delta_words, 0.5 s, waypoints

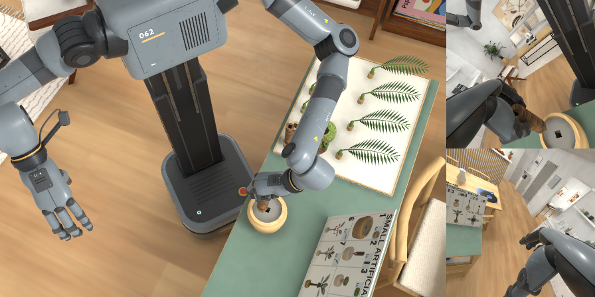R -386 861 308, 0 100 0, 43 0 -91, 96, tips 17 -13 122, 29 106 123, 6 107 125, -18 107 121. L 20 1177 435, -10 99 -9, 98 9 -17, 25, tips 17 -25 123, 25 -67 124, 6 -65 124, -13 -42 57. Base. Camera 1417, -7 89 44, 100 8 0

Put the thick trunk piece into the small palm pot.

R right 0 tipaway 0t500500500 L left 5 down 15 near 1 tipaway 4 cw 2 tipright 5 close 14t502482495i499511497m500508497r500500500 B500500500
